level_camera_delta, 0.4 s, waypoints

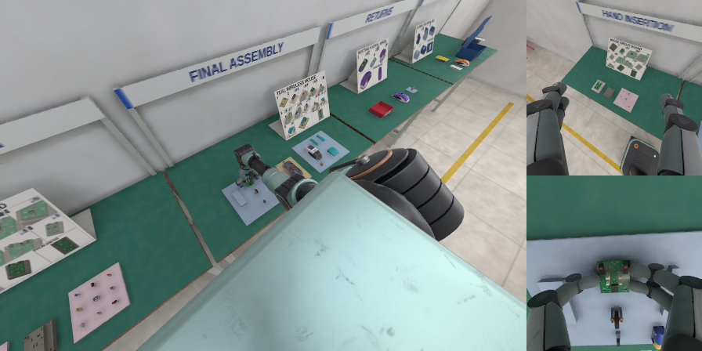R -79 806 500, 0 100 -1, 80 0 60, 36, tips 0 -27 130, 12 26 130, -12 26 131. L -450 114 -135, -70 68 22, 41 14 90, 126, tips 0 75 145, 12 -74 147, -12 -74 147. Base. Head -42 56. Camera 814, 0 83 56, 100 0 0

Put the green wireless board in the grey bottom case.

R500500500500500500496t500502499i500498499m500498499 L500500500 B500500500
